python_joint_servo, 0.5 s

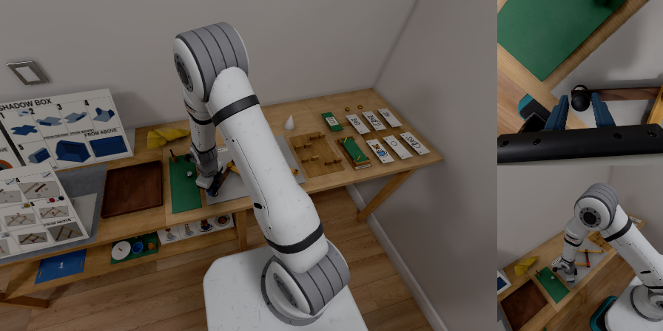R joints -21 42 122 0 17 -32, 466 157 52, 0 0 -100, 80 -60 0, 35. Torso joints 580. Base. Head -14 53. Camera -4 132 803, 58 -14 -80, -24 -97 0
arm.servo_j([-0.370, 0.737, 2.121, -0.004, 0.289, -0.557])
arm.gripper.move(0.035)
torso.move(0.580)
base.move(0.000, 0.000, 0.000)
head.move(-0.243, 0.925)

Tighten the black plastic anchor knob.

arm.servo_j([-0.368, 0.739, 2.121, -0.004, 0.289, -0.558])
arm.gripper.move(0.020)
